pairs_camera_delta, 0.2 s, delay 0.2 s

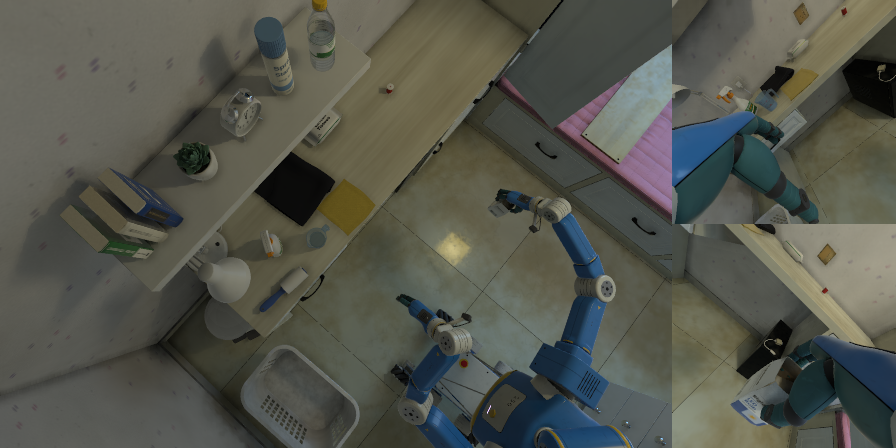R 694 -80 1501, 0 16 99, -71 -70 11, 56, tips 15 11 124, 21 83 125, 4 83 125. L 269 289 1251, 0 16 99, 76 64 -10, 96, tips 15 12 123, 21 -106 124, 4 -106 125. Base. Camera 2279, 0 -16 -99

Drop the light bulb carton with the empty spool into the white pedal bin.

R: position x=+0 y=+7 z=+43 grip=-14 thumb thumb_x=+0 thumb_y=+14 thumb_z=-1 index index_x=+1 index_y=-8 index_z=+0 middle middle_x=+0 middle_y=-5 middle_z=-1 | L: position x=+0 y=+8 z=+43 rotation rx=+0.0 ry=+0.1 rz=+0.0 | base forward=+0 left=+0 turn_left=+0.0
